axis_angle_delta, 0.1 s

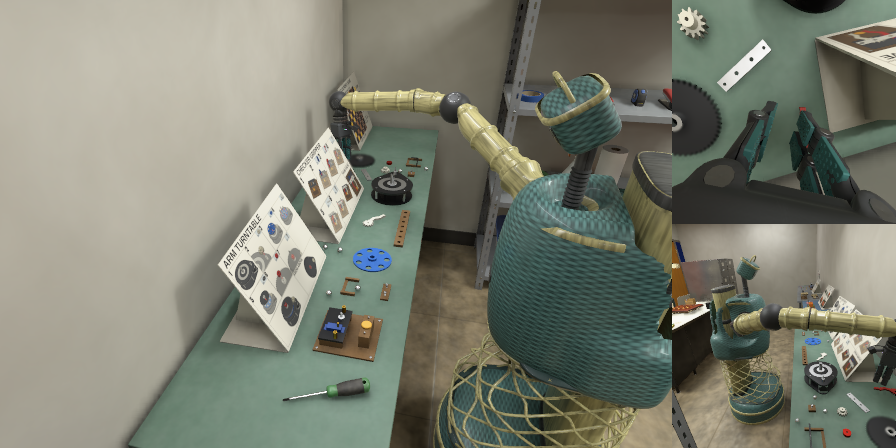R 851 -624 105, -10 12 -99, 45 89 6, 29. Base. Camera 286 1078 885, 28 -80 -53, -95 -32 -2

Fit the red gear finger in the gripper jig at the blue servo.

position: 2.8 2.1 -1.4; rotation: 0.30 0.81 -0.51 7.9
base: 0.0 0.0 0.0
